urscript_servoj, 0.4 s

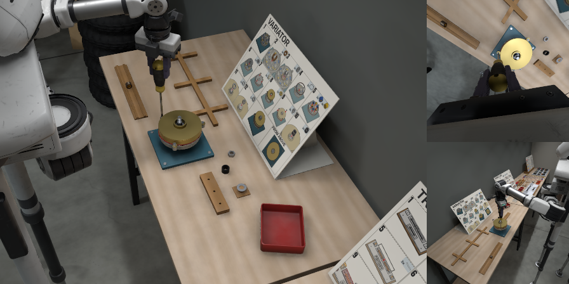R joints -104 103 73 117 71 99 115, 537 277 1082, 0 0 -100, 75 -66 0, 31. Torso joints 668. Base. Camera 248 -831 1982, 26 64 -72, 93 -36 3
servoj([-1.8154, 1.8008, 1.2775, 2.0460, 1.2319, 1.7201, 2.0070])
rq_move(183)
set_torso([0.668])
set_base([0.000, 0.000, 0.0000])

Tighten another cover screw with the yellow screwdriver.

servoj([-1.7995, 1.7598, 1.2506, 2.0440, 1.2514, 1.7613, 2.8328])
rq_move(255)
set_base([0.000, 0.000, 0.0001])
